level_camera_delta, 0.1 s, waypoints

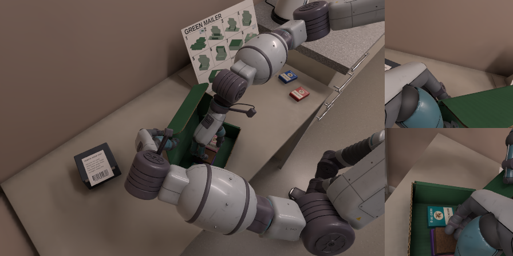R 72 761 464, 17 98 2, -81 15 -57, 46, tips 21 25 153, 29 92 155, 6 92 154. L -68 653 433, 53 67 53, 81 -19 -56, 8, tips 22 -41 152, 30 -69 154, 6 -68 154. Base. Camera 1628, 0 81 59, 100 0 0

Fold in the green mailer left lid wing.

R502509501501500497504t500500500i500501499m500508503 L499500491500506501501t500501500i500499500m500498500 B500500500
